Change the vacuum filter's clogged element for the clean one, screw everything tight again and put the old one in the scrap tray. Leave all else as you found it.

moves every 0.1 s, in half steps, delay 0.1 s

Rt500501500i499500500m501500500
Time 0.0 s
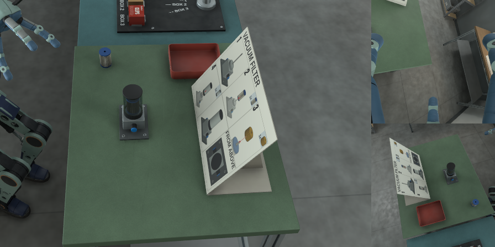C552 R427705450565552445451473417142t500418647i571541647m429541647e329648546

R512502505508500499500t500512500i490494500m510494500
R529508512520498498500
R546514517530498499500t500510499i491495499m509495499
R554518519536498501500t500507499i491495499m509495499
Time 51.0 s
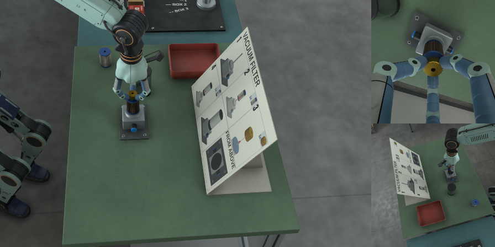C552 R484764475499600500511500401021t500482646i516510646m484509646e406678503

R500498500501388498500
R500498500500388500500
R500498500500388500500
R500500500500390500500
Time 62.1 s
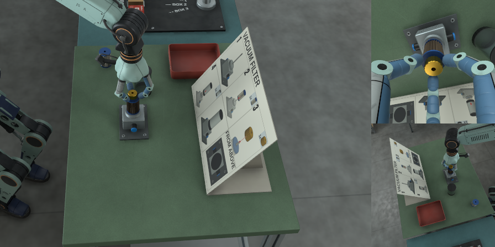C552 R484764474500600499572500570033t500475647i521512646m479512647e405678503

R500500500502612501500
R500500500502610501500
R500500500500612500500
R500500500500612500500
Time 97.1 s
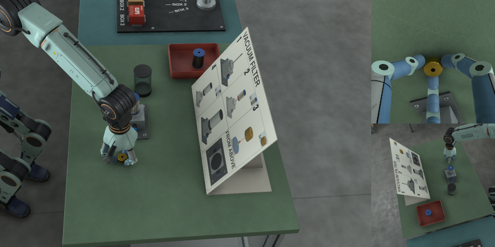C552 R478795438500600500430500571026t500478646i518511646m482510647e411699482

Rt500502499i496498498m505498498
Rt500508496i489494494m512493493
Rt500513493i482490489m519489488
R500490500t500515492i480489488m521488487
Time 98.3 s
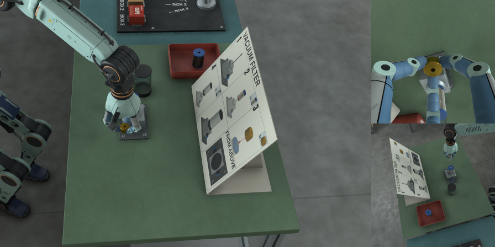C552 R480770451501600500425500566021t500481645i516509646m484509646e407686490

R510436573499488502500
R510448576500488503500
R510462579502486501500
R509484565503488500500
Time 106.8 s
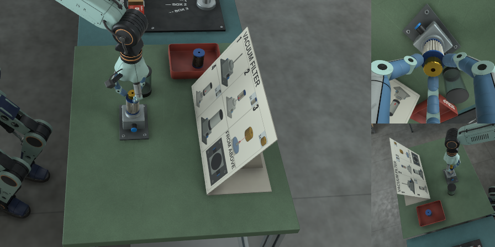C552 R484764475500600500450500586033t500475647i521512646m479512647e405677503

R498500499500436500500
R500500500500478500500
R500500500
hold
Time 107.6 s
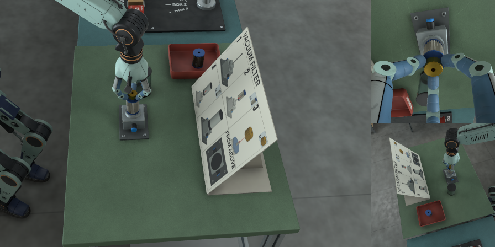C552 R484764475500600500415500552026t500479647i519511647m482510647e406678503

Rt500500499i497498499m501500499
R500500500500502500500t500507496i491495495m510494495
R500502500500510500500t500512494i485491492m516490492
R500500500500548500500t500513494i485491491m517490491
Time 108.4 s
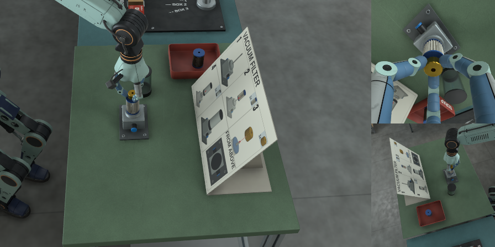C552 R484764475500600500465500594022t500481646i517509646m484510646e405678503

R500500500500612500500t500517491i478490487m520486487
R500498500502610501500
R500498500502610501500t500517492
R500498500500610500500
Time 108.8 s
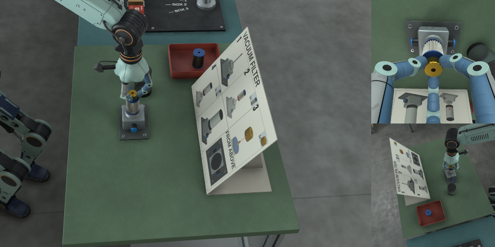C552 R484764474500600500547500588021t500482646i517509646m484510646e405678503

R500498500499610502500
R500498500500610500500
R500500500500610500500
R500498500502610501500
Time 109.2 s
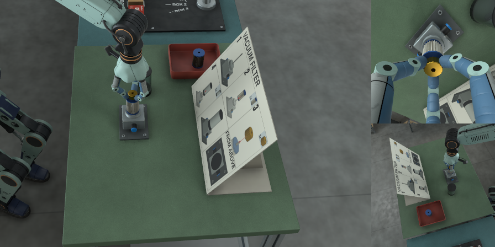C552 R484764474500600500597500524021t500482646i517509646m484510646e405677503

R500498500502610501500
R500500500500608500500
R500500500500610500500
R500498500500612500500
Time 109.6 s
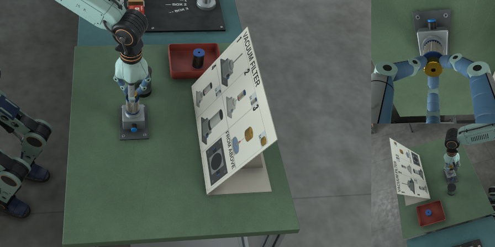C552 R484764475500600500583500445021t500482646i517509646m484510646e405678503

R500498500500610500500
R500500500500610500500
R501498498500610500500
R501498498500610500500
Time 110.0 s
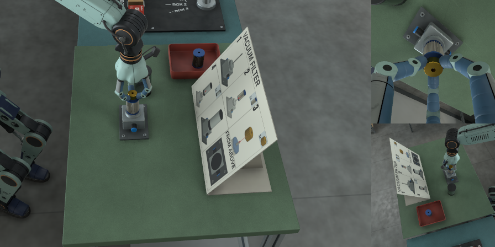C552 R484764475500600500514500401021t500482646i517509646m484510646e405678503

R500500500500608500500i478491488m520485488
R500498500500610500500
R500498500500610500500
R500500500500610500500
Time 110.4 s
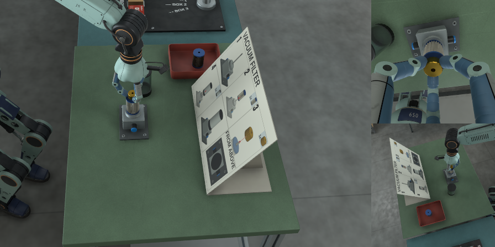C552 R484764475500600500436500423021t500482646i516509646m484509647e405678503

R500500500500610500500
R500500500502610501500
R500500500502602501500
R500498500499564502500
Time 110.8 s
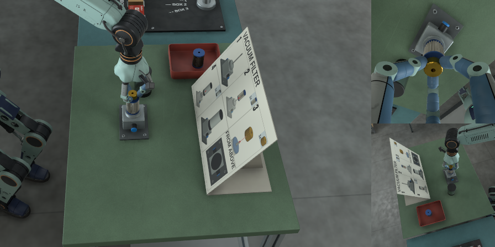C552 R484764475500600501400500494021t500482646i516510646m483509647e405678503

hold
Rt500514493i483491490m518487488
Rt500512495i486493493m515489491
hold
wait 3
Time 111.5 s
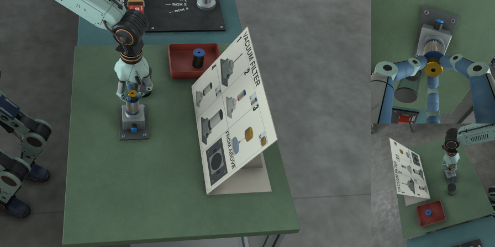C552 R484764475500600500401500513022t500481646i516510646m483509647e406678503

hold
Rt500506497i492496496m508494496
R500498500500498500500t500501500i499500500m501500500
Rt500498500i502501500m498501500
R500498500500490500500t500496500i503502500m497502500
R500500500500452500500t500496499i504502499m496502499
R500500500500412500500t500497500
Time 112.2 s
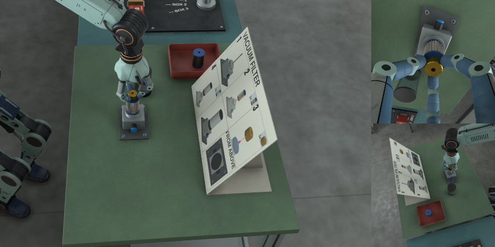C552 R484764475500600500400500509027t500479647i519511647m481511647e406678503

R500500500500394500500t500498500i502501500m498501500
R500500500501390498500
R500500500501390498500
R498500499500390500500
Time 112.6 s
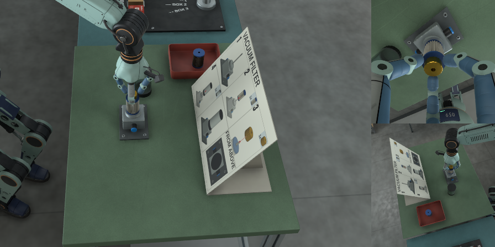C552 R484764475500600500420500440033t500476647i521513646m478512647e406678503

R500500500500390500500
R500502500500390500500
R500502500500390500500
R500500500501390498500
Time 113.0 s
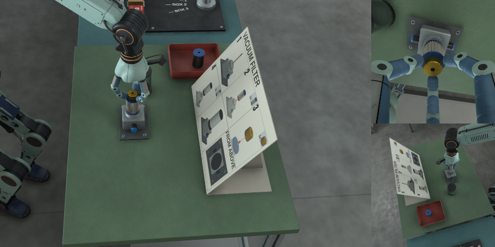C552 R484764474500600500491500400034t500475647i522513646m478512647e406678503

R500500500501390498500
R500500500500390500500
R500500500500390500500
R500500500500390500500
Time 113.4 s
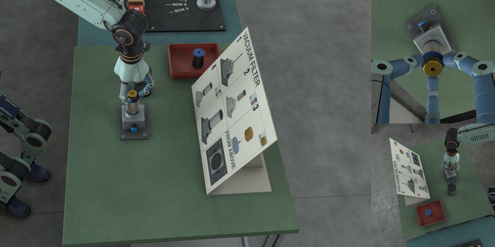C552 R484764474500600500568500427034t500475647i522513646m478512647e406678503

R500500500500388500500
R500500500500388500500
R500500500501390498500
R500500500501392498500
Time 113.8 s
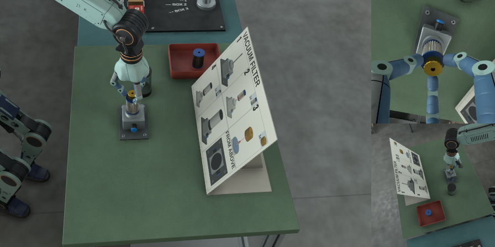C552 R484764474500600500600500501034t500475647i522513646m478512647e406678503

R500500500498390499500
R500500500498388499500
R500500500500390500500
R500500500500388500500
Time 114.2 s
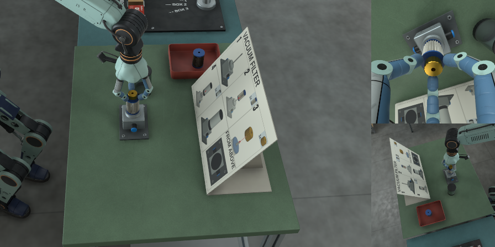C552 R484764475500600500567500574034t500475647i522513646m478512647e405677503

R500500500500390500500
R500500500500390500500
R500500500500390500500
R500500500500390500500
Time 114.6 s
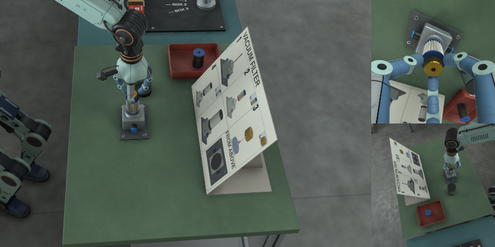C552 R484764474500600500489500599034t500475647i522513646m478512647e406678503

R499500502500390497500
R499500502500398497500
R500498500500436500500
R501500498500476500500
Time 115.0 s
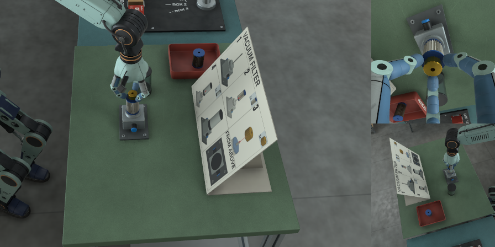C552 R484764475500600500421500561034t500475647i522513646m478512647e405677503

hold
R500500500
Rt500505500i496498500m505498500
R500500500500502500500
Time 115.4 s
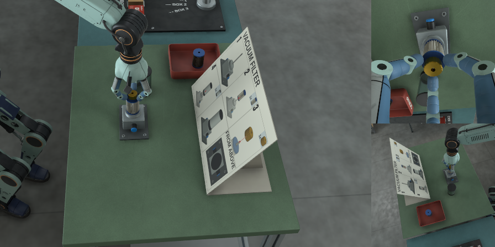C552 R484764474500600500415500552033t500476647i522513646m478512647e405678503

R500500500t500505500i496498500m505497500
Rt500505500i496498500m505497500
R500500500500502500500t500500499i496497500m501500499
Rt500506497i493496497m509495496
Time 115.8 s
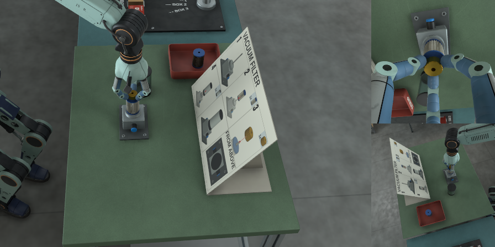C552 R484764475500600500415500553025t500480647i518511647m482510648e405678503

R500500500500510500500t500513494i485491492m517490491
R500500500500548500500m517490491
R500500500500588500500i486492492
R500500500500608500500t500512494i484492491m515489491
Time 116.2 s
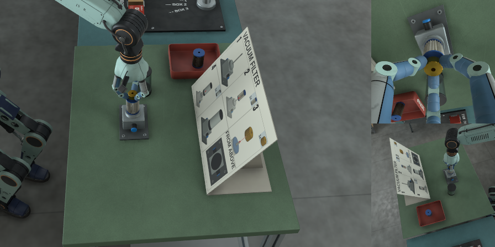C552 R484764475500600500432500573022t500481646i517509646m484510647e405677503

R500500500502610501500t500514494i482491490m517488490
R500500500502610501500t500516492i480490488m519487488
R500500500499610502500i479490488m520486487
R500498500499610502500t500516492
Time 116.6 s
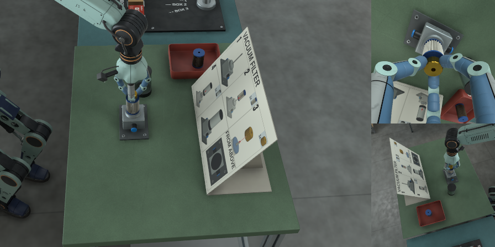C552 R484764474500600500508500600021t500482646i517509646m484510646e405678503

R500498500500610500500
R500498500500612500500
R500498500502610501500
R500500500502610501500
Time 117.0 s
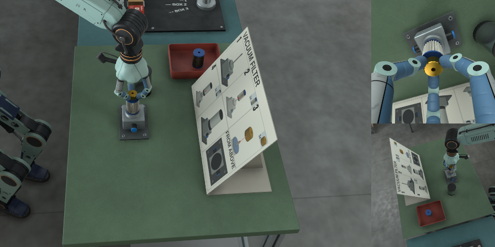C552 R484764474500600500579500561021t500481646i517509646m484510646e405678503

R500500500500610500500
R500498500500610500500
R500498500500610500500
R500500500500610500500i479491488m519486488
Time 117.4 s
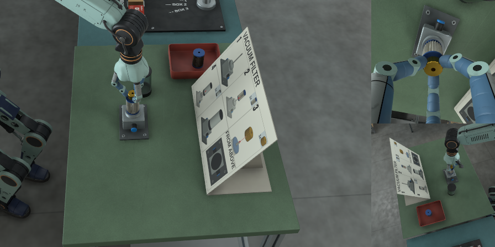C552 R484764474500600500598500482021t500481646i517509646m484510646e405678503

R500498500500610500500
R500498500500612500500
R500500500500610500500
R500498500500608500500
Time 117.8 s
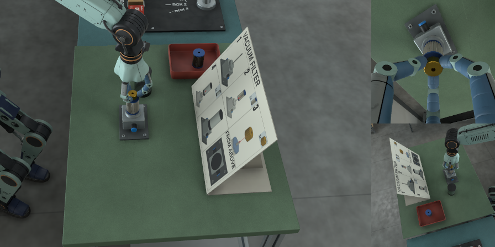C552 R484764475500600500553500415021t500481646i517509646m484510646e405678503

R500498500500612500500
R500500500500610500500
R500498500500612500500
R500498500500612500500i479491487m519485487
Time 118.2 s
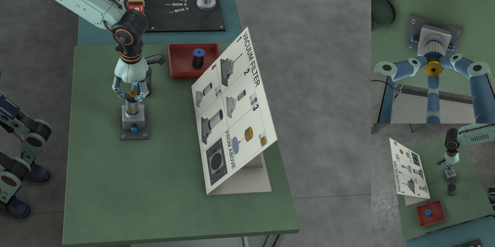C552 R484764475500600500473500404021t500481646i517509646m484510646e405678503

R500500500500612500500
R500498500500610500500
R500498500500610500500
R500498500500612500500
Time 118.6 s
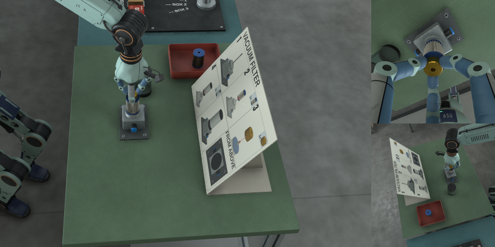C552 R484764475500600500411500455021t500481646i516509646m484509646e405678503

R500498500500604500500
R500498500500566500500
hold
Rt500514493i482492490m516487490
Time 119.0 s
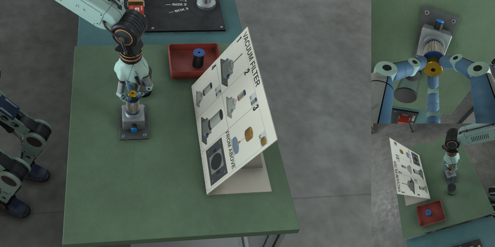C552 R484764475501600500401501514021t500481646i516510646m484509646e405677503

Rt500511495i485494492m513489492
Rt500509497i489495495m510492495
Rt500503499i496498499m504497499
Rt500499500i501500500m500501500
R500500500502498501500t500497500i502501500m498501500
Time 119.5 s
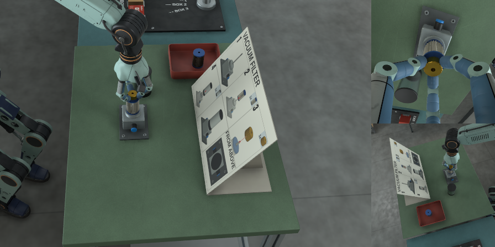C552 R484764475501600500401501514023t500481647i517510646m483509647e405677503

R500500500502490501500t500496499i503502499m497502499
R500500500500452500500
R500500500498412499500
R500502500498394499500t500499500m498501500
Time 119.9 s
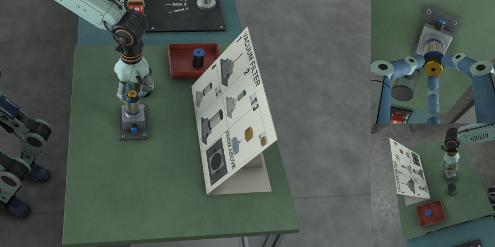C552 R484764474500600500400500497030t500477646i520512646m480511646e406678503

R500500500500388500500t500499501i501500501
R500500500500388500500
R500500500500392500500
R500500500500390500500
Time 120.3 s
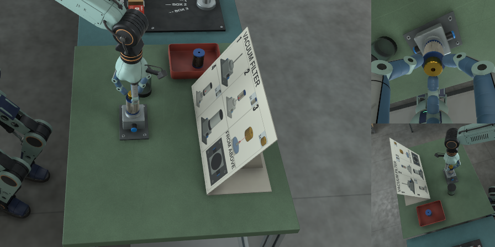C552 R484764475500600500434500425033t500475647i521512646m479512646e406678503

R500500500500390500500
R500500500500390500500
R500500500500392500500
R500500500501390498500
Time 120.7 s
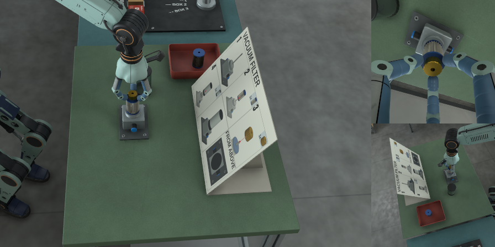C552 R484764475500600500511500401033t500475647i521512647m478512646e406678503

R500500500501390498500
R498500499500388500500
R500500500500390500500
R500500500500388500500
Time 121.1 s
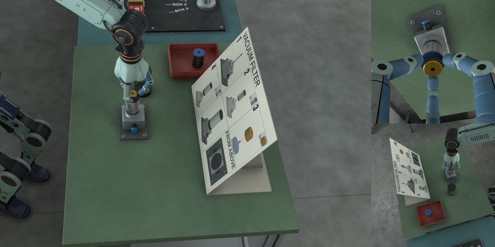C552 R484764474500600500581500441033t500475647i521512647m478512646e405678503

R500500500500388500500
R500500500500390500500
R500500500500390500500
R500500500500390500500
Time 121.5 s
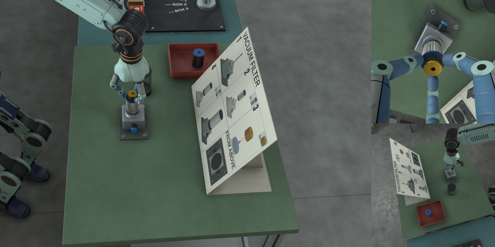C552 R484764474500600500598500521033t500475647i521512647m478512646e406678503

R500500500500390500500
R500500500500390500500
R500500500501388498500
R500500500501392498500
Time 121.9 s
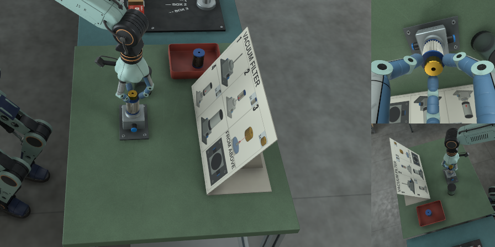C552 R484764474500600500549500587033t500475647i521512647m478512646e406678503

R500500500498390499500
R499500502498390499500
R499500502500390500500
R500500500500390500500
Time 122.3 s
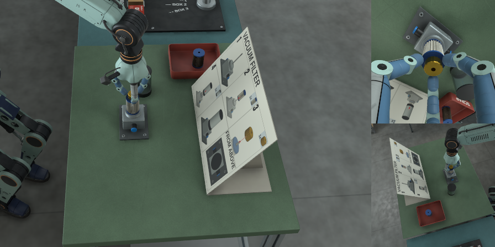C552 R484764475500600500469500595033t500475647i521512647m478512646e405678503

R501500498500398500500
R500500500501436498500
hold
R500500500
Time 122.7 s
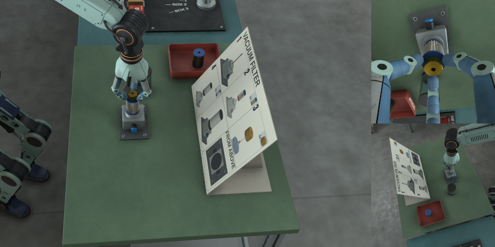C552 R484764475500600500415500553033t500475647i521512647m478512646e406678503

R500500500500500500500
hold
R500500500t500505500i496498500m504498500
hold
R500500500500502500500t500506500i496498500m504498500
Rt500501500i496497500m504498500
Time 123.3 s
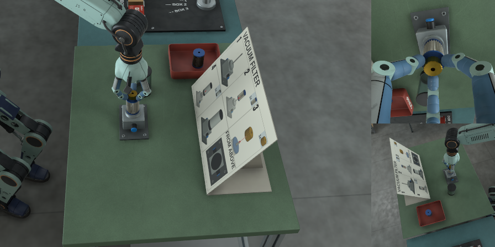C552 R484764475500600500415500552027t500479647i519511647m481511647e405678503

Rt500502499i499499499m501499499
R500500500500502500500t500508497i491495496m509495496
R500502500500510500500t500515493i483491490m516491491
R500500500500548500500t500519491i478488487m521488488
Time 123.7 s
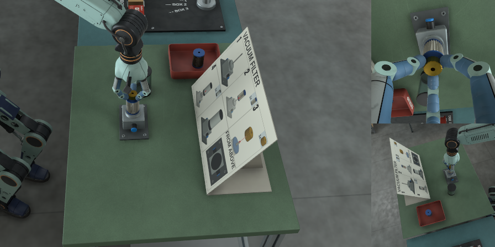C552 R484764475500600500415500553024t500480647i518510647m482510646e405678503

R500500500499588502500
R500500500499606502500
R500498500500610500500
R500498500500612500500t500516492m518487489
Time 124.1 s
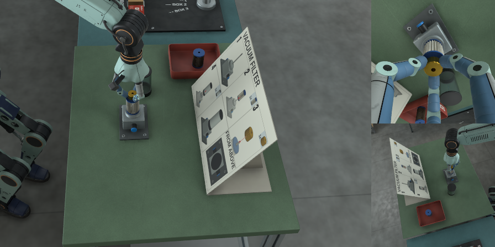C552 R484764475500600500456500590021t500482646i517509646m484511646e406678503

R500500500500610500500
R500500500500610500500
R500498500502610501500
R500500500502610501500
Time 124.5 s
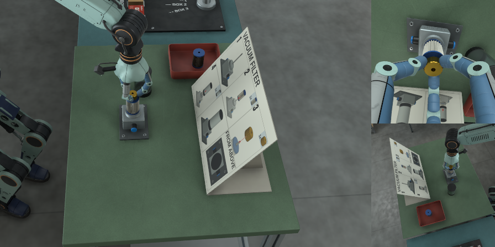C552 R484764474500600500538500593021t500482646i517509646m484511646e405677503

R500500500500610500500
R500498500500610500500i478490488m518486489
R500500500500612500500
R500500500502610501500
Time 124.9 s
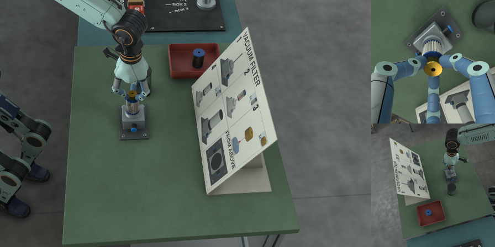C552 R484764475500600500594500534021t500481646i517509646m484510646e405677503

R500498500502610501500
R500500500500612500500
R500500500500612500500
R500498500500612500500
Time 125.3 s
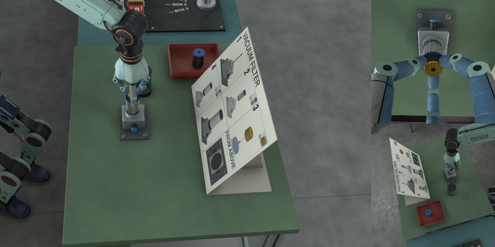C552 R484764475500600500589500454021t500481646i517509646m484510646e405678503

R500500500500612500500
R500500500500610500500
R500500500502610501500
R500500500502608501500
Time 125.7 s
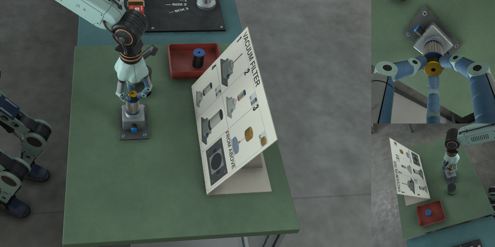C552 R484764475500600500524500403021t500481646i517509646m484510646e405678503

R500498500500610500500i478490488m517486489
R500498500499612502500
R500500500499610502500
R500500500500610500500
